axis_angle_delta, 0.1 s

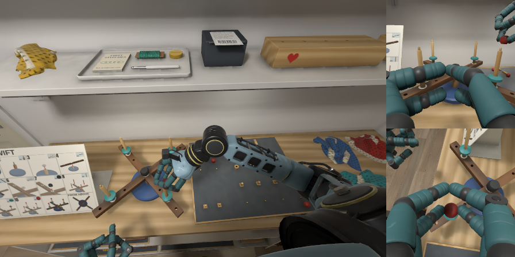R 380 -38 246, 14 72 -68, 98 -18 0, 0, tips 19 -8 128, 19 5 127, -19 17 131, -19 -16 131. L 320 135 192, 89 -43 16, -43 -90 0, 0, tips 1 0 133, 19 -13 105, -19 -13 106, -19 13 105. Base. Head -24 46. Camera 125 -33 724, 64 -28 -72, -41 -91 0

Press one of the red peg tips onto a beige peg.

right position: 0.0 0.8 -0.5; rotation: 0.10 -0.47 -0.87 0.2; thumb: 0.0 0.4 -0.1; index: 0.0 -0.5 -0.3; middle: 0.0 -1.7 -0.7; ring: 0.0 1.7 -0.7
left position: 0.0 0.0 0.0; rotation: -0.10 -0.98 -0.19 0.1; gripper: 0.0; thumb: 0.0 0.0 0.0; index: 0.0 0.0 0.0; middle: 0.0 0.0 0.0; ring: 0.0 0.0 0.0
base: 0.0 0.0 0.0
